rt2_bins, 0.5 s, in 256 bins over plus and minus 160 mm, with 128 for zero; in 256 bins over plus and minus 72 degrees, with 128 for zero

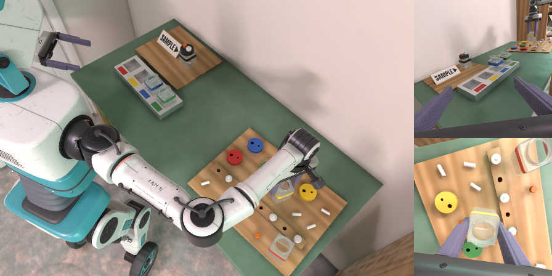R 255 -678 90, 0 0 -100, -73 68 0, 55. L 444 202 118, 33 -92 -21, -94 -33 0, 128. Base. Camera -199 -640 996, 48 23 -84, 43 -90 0

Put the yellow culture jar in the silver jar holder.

0 145 178 153 128 128 134 157 128 128 128 128 128 128 0 128 128 128
